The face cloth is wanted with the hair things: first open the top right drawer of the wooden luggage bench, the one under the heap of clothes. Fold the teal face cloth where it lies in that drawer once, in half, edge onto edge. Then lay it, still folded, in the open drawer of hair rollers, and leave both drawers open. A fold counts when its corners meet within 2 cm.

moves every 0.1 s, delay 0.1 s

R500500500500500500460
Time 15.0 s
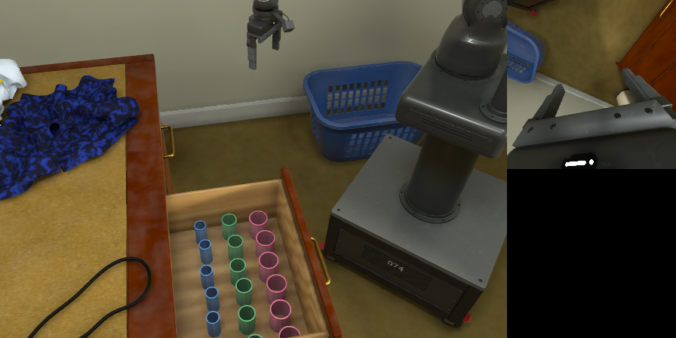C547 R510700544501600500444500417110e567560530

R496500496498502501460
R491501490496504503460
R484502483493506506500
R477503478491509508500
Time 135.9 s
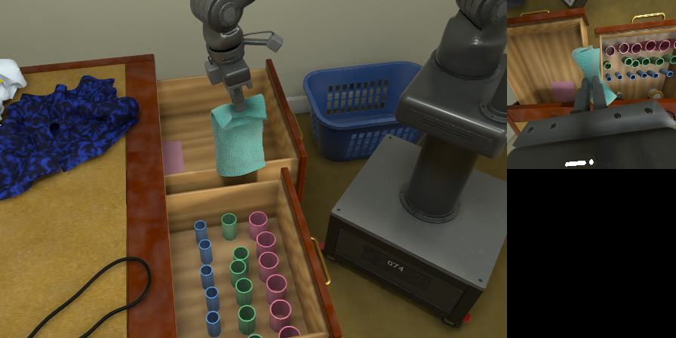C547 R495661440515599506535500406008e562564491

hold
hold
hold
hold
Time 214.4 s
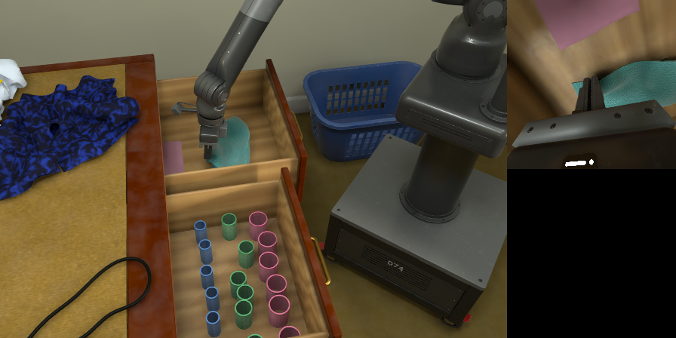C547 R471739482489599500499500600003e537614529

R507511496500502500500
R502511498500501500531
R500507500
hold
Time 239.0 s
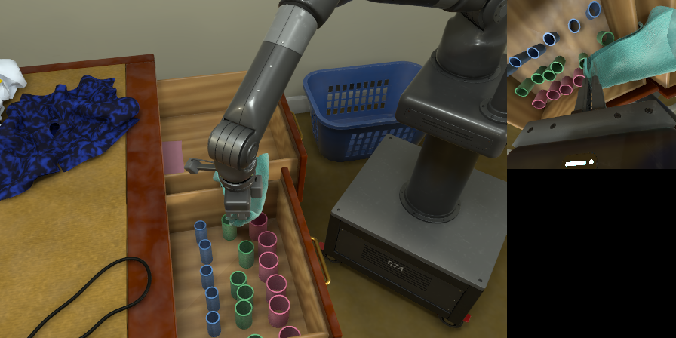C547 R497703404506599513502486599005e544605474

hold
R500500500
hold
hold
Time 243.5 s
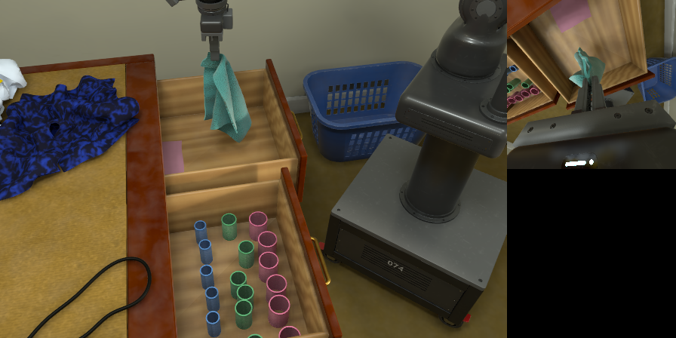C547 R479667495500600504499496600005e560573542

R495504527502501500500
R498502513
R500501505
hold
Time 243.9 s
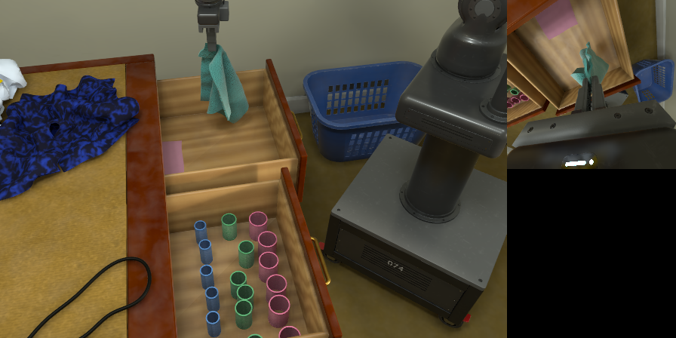C547 R476670509500600506499494600005e560574547

hold
hold
hold
hold
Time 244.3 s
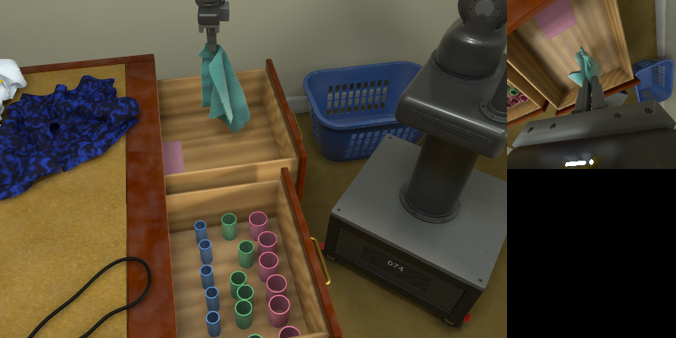C547 R476670509500600507499493600005e560574547

hold
hold
hold
hold
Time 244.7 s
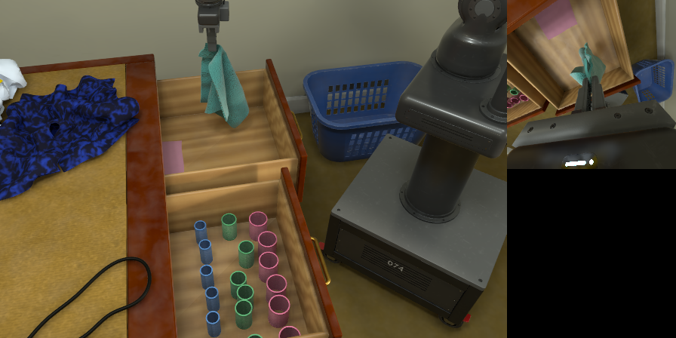C547 R476670509500600507499493600005e560574547

hold
hold
hold
hold
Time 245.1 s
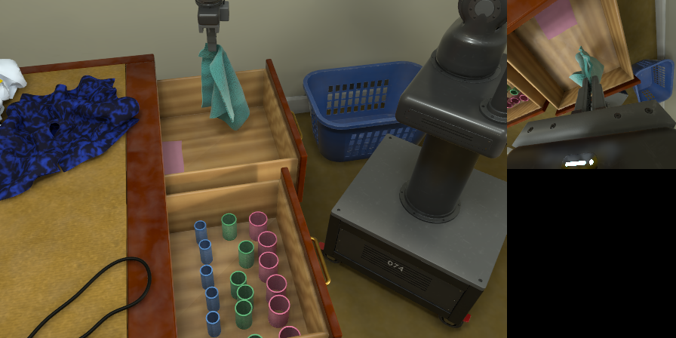C547 R476670509500600507499493600005e560574547

hold
hold
hold
hold
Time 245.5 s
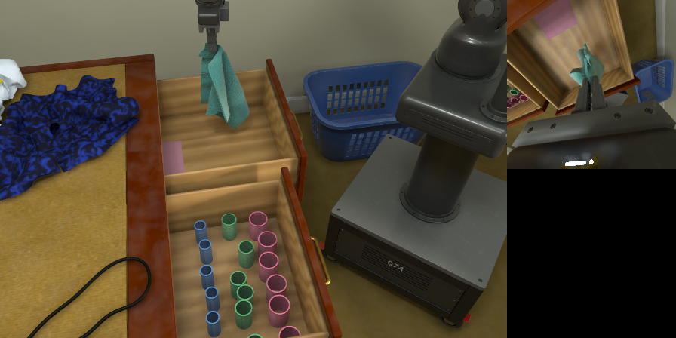C547 R476670509500600507499493600005e560574547

hold
hold
hold
hold
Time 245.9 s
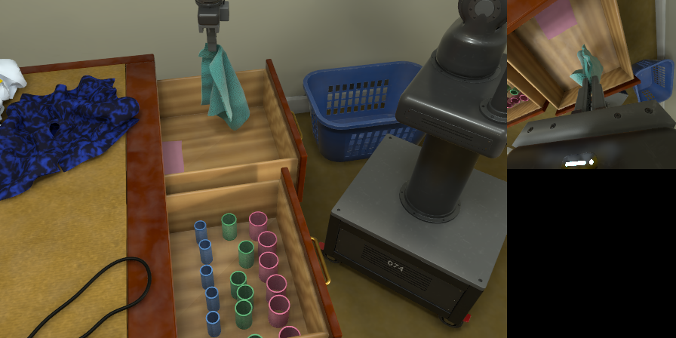C547 R476670509500600507499493600005e560574547

hold
hold
hold
hold
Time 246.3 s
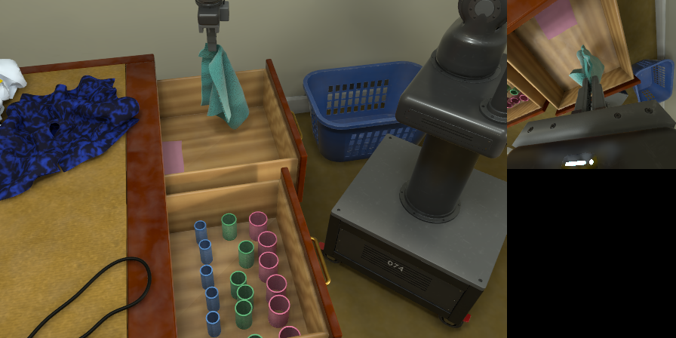C547 R476670509500600507499493600005e560574547

hold
hold
hold
hold
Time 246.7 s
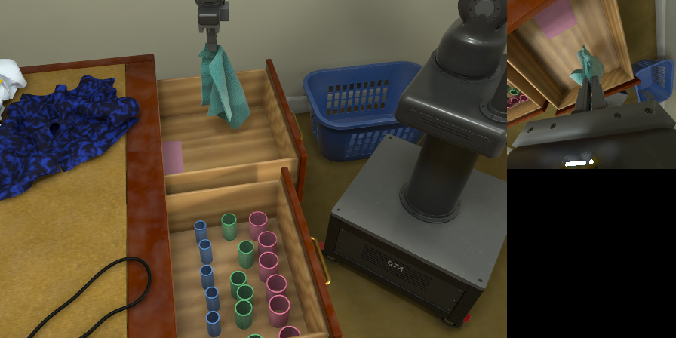C547 R476670509500600507499493600005e560574547

hold
hold
hold
hold
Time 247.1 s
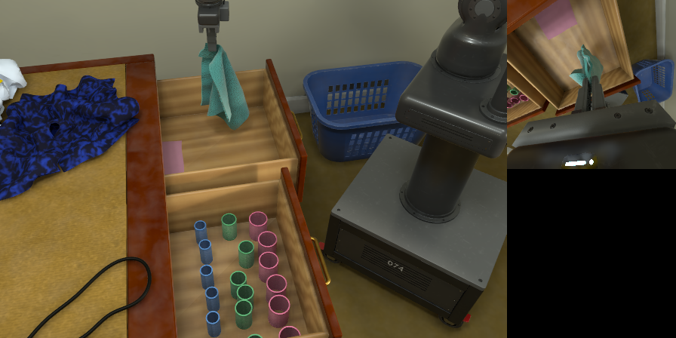C547 R476670509500600507499493600005e560574547

hold
hold
hold
hold
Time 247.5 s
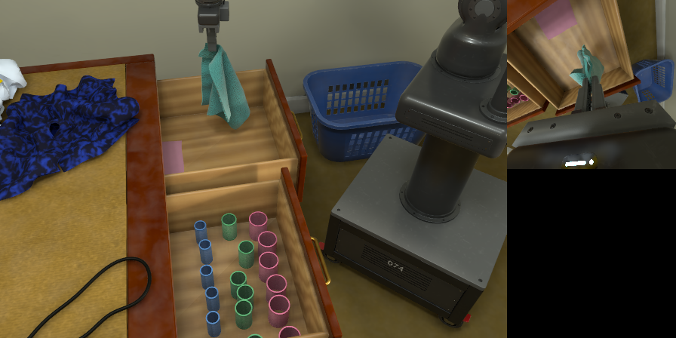C547 R476670509500600507499493600005e560574547

hold
hold
hold
hold
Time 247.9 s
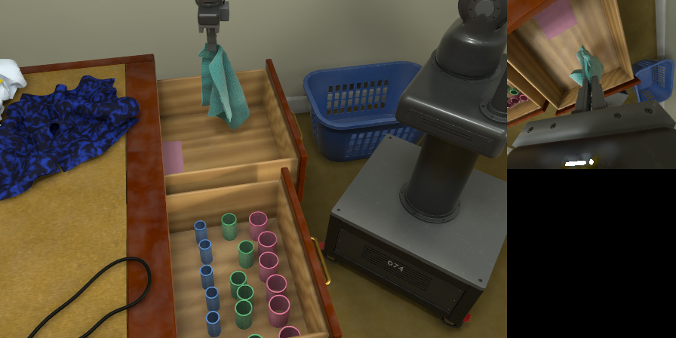C547 R476670509500600507499493600005e560574547

hold
hold
hold
hold
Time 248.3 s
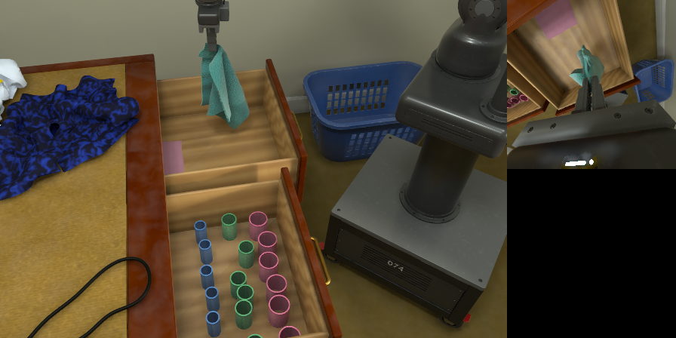C547 R476670509500600507499493600005e560574547

hold
hold
hold
hold
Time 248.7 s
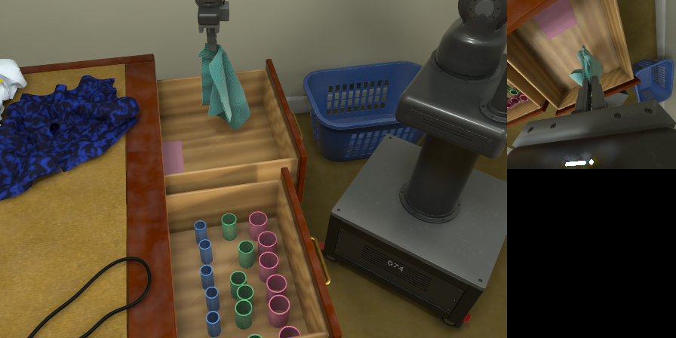C547 R476670509500600507499493600005e560574547

hold
hold
hold
hold
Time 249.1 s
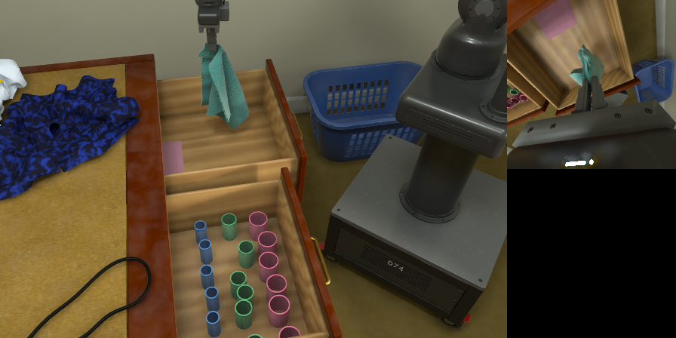C547 R476670509500600507499493600005e560574547

hold
hold
hold
R500493490500499501500
R501485477499499501500
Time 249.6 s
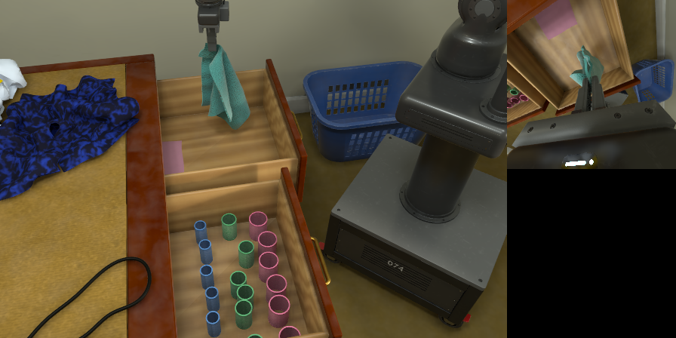C547 R476670509500600507499493600005e560574547

R502477464499499501500
R503472457498499501500
R503469453498498501500
R504470452498499501500
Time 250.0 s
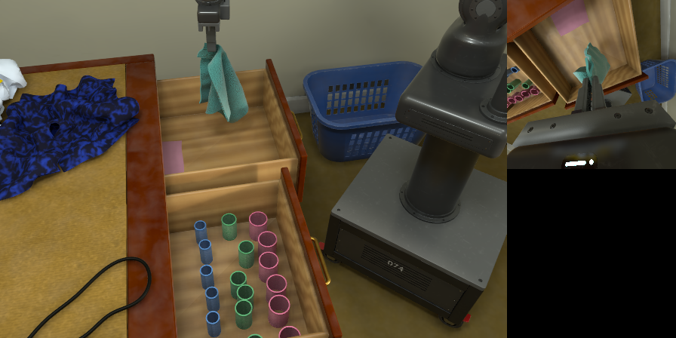C547 R477663498499600505498495600005e561570541

R504472450498499502500
R504476449497498502500
R504483447497498501500
R504488445497499501500
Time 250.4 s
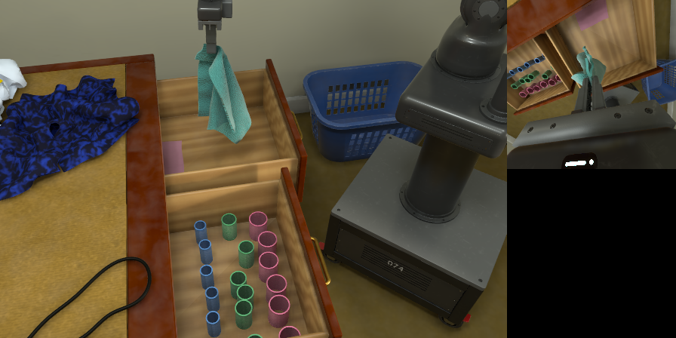C547 R479651477497600502496498600005e561567531

R505493444497499501500
R505497444497498501500
R505500443497498502500
R505503445497499502500
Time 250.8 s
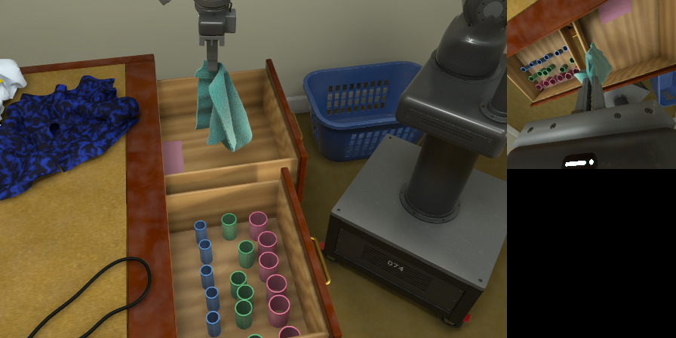C547 R481646451496600497494503600005e557568519

R505512453497499501500
R502523464496499501500
R500534482496499501500e488517498
R498538500497499500500
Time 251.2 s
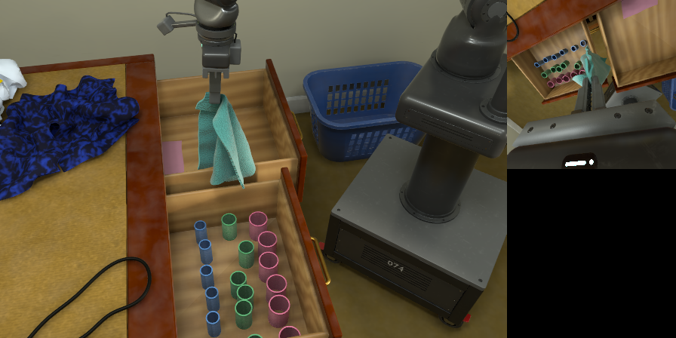C547 R483652431494600493492507599005e553573509

R496537516496500500500
R495532526496500500500
R494527533496500500500
R494523536497500500500
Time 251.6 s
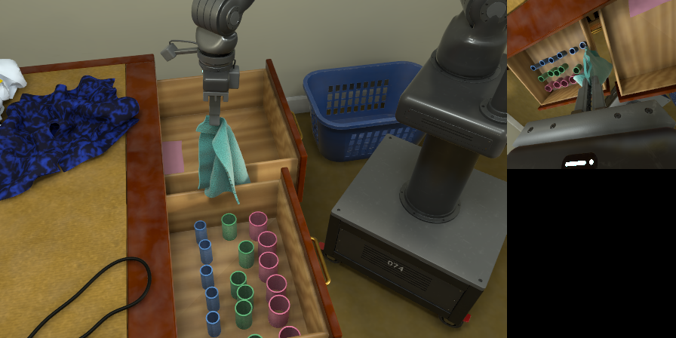C547 R482667436494599488492511599005e549578515

R494523537497500500500
R494524536497499499500
R493525535497499499500
R494526535497500500500
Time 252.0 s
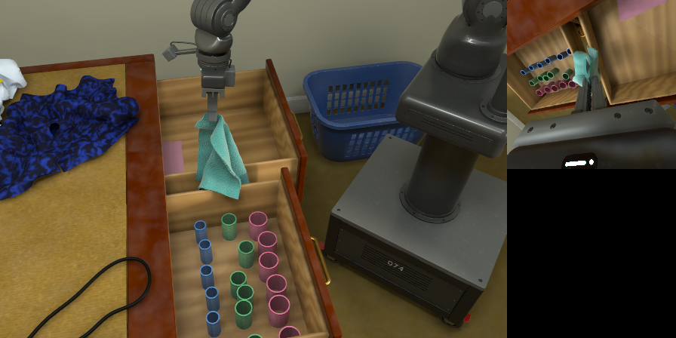C547 R479677451494599484492516598005e549582527

R494527534
R494527533
R495528532499500500500
R494529533
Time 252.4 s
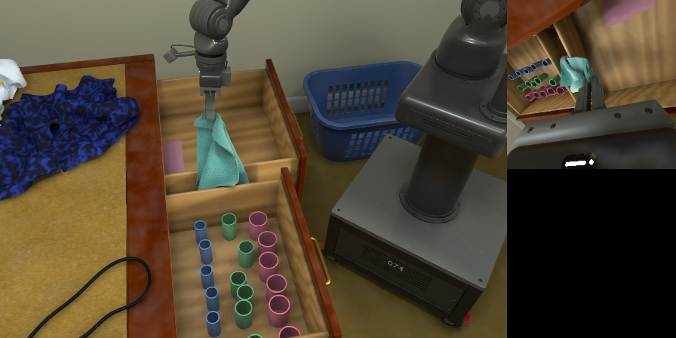C547 R476687464494598481492518598005e548587536

R494530533499500500500
R494529532498500500500
R495528533
R494528533
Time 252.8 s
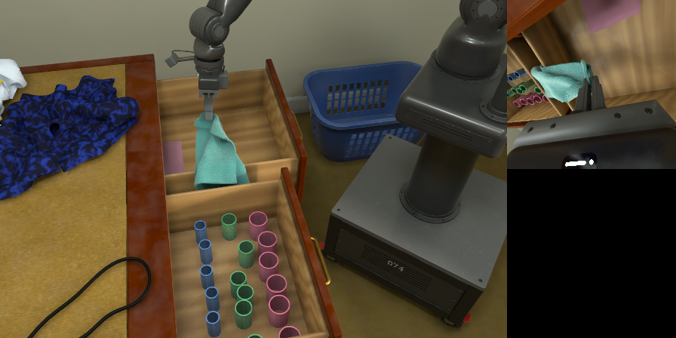C547 R474701479495598480492520598005e547595545

R494527531
R494526531502500501500
R495526530503500501500
R494525530503500501500
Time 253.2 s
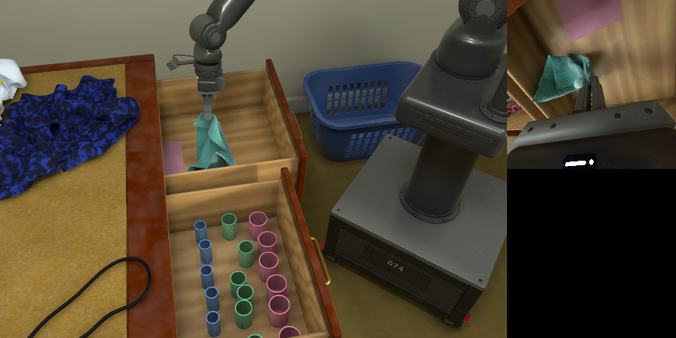C547 R471713493494598480492519598005e547603551

R494526530503500501500
R494526530503500501500
R494526530503500501500
R494525530503500501500
